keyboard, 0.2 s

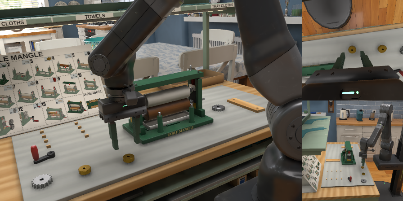R -88 332 663, 0 100 0, -90 0 -44, 49. Base. Camera 1184, -2 32 95, 100 7 0

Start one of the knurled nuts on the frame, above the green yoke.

> f11 s1 q2
